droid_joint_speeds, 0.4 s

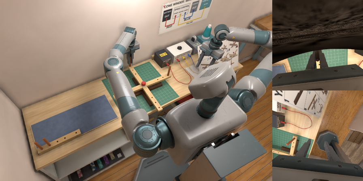R joints 135 73 -122 131 -67 85 -50, 407 -351 249, -3 14 -99, -97 -25 0, 60. L joints 89 1 -91 45 91 -88 49, 767 -1 121, 0 0 -100, 9 -100 0, 13. Torso joints 733. Base. Camera -155 410 1101, 54 -27 -80, -42 -90 3

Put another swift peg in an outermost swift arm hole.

[0.00, 0.00, 0.00, 0.00, 0.00, 0.00, 0.00, 0.53, 0.04, 0.00, -0.11, 0.00, 0.11, 0.05, 0.00, 1.00, -0.001, 0.000, 0.000, 0.000]
